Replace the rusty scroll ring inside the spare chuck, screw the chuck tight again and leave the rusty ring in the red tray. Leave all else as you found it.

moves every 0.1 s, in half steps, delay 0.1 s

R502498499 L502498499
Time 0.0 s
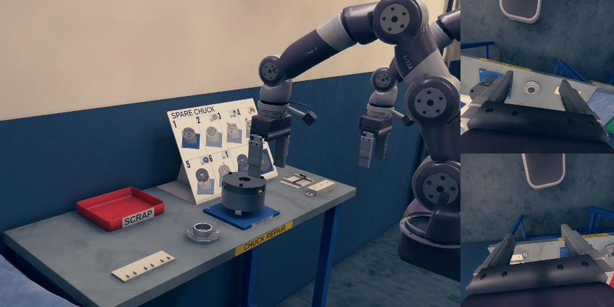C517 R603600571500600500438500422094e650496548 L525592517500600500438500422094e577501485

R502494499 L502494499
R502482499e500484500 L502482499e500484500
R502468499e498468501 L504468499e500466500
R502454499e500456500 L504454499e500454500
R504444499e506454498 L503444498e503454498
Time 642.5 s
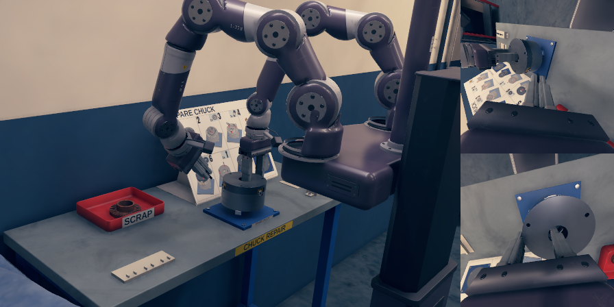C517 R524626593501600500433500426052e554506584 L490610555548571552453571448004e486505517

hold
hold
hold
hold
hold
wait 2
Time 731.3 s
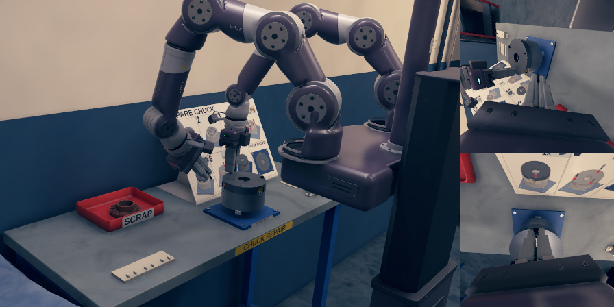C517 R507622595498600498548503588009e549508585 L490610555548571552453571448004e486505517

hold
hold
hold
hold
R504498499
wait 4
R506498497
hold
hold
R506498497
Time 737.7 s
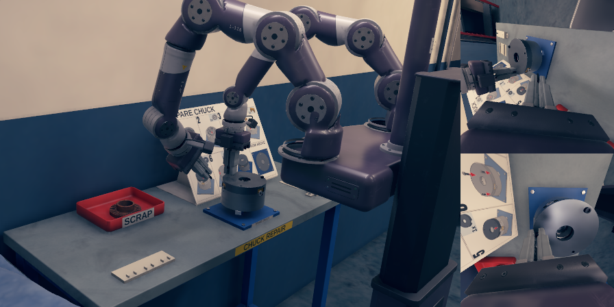C517 R507623595500600499580500440008e548510585 L490610555548571552453571448004e486505517

R504498504500618500500
R504498504500616500500
R506498503500616500500
R506496503500618500500
R506496503500618500500
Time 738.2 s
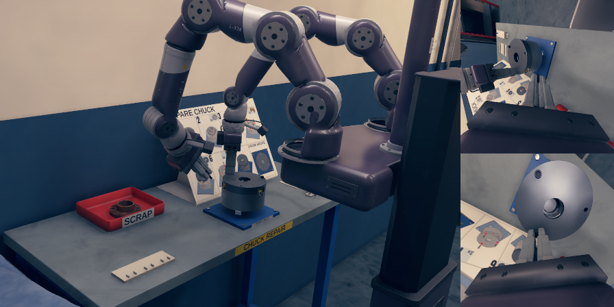C517 R507623595500600500488500401008e548510585 L490610555548571552453571448004e486505517

R506496500500616500500
R506498500500616500500
R506498500500618500500
R506498500499618499500
R504498499499616499500
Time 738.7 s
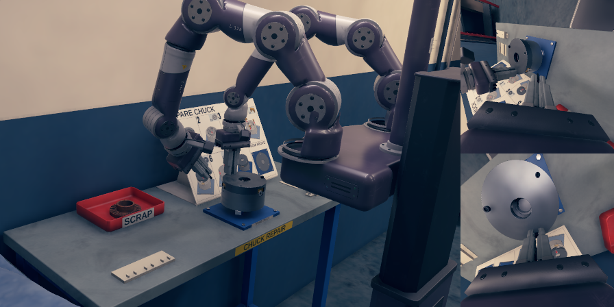C517 R507623596500600500408500461008e548510585 L490610555548571552453571448004e486505517

R504498499500616500500
R503496500500616500500
R501496499500616500500
R501496499500616500500
R500496500500616500500
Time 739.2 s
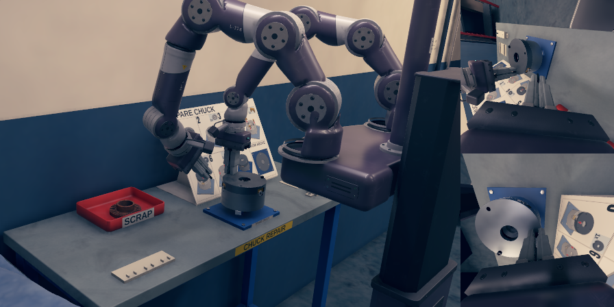C517 R507623596500600500420500560008e548510585 L490610555548571552453571448004e486505517

R500496500501610501500
R500496500501584501500
R500498500501554501500
R499498501500526500500
hold
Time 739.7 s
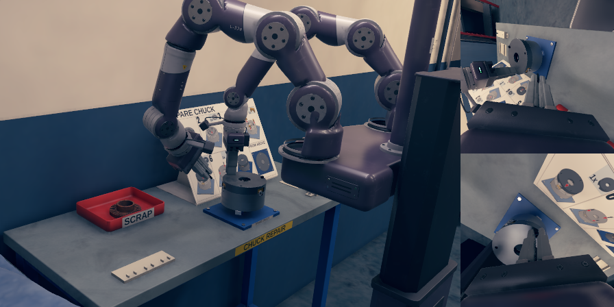C517 R507623595500600500491500600008e548510584 L490610555548571552453571448004e486505517

R499498501500502503500
hold
hold
R499498501501498501515
R499498501501498501509
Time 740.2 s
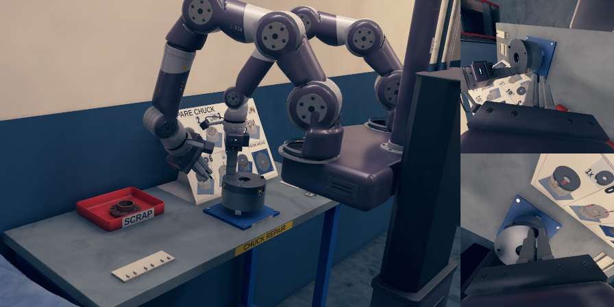C517 R507623595500600500495500600008e548510585 L490610555548571552453571448004e486505517

hold
R504498499
hold
hold
hold
